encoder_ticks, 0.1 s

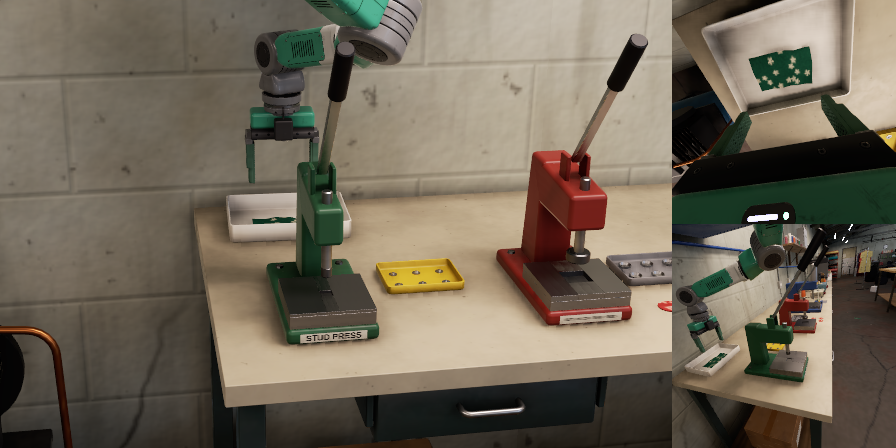R joints -18 54 -105 85 54 -75 27, 160 436 116, 0 0 -100, 100 -8 0, 98. Torso joints 454. Base. Camera -120 -1447 771, 18 91 -37, 98 -19 1
1842,2663,856,3012,2664,1197,2354,98,454,0,0,2048

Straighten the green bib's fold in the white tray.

1836,2659,856,2999,2664,1202,2349,98,454,0,0,2048
